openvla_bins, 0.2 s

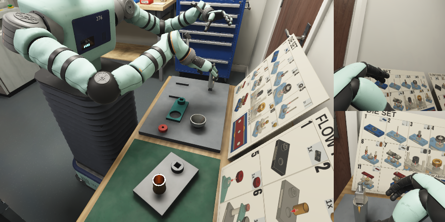R 164 -145 774, 36 34 87, 79 39 -47, 49, tips 13 8 105, 17 70 105, 4 70 105. L 211 -359 814, -19 87 -45, -82 10 56, 81, tips 13 10 103, 18 -89 104, 3 -89 105. Camera 492, -1 -77 -63

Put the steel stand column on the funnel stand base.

134 127 138 128 128 128 138 128 132 128 128 125 128 128 125 128 128 128 128 128 128 128 255 128 128 128 128 128 128 128 128 128
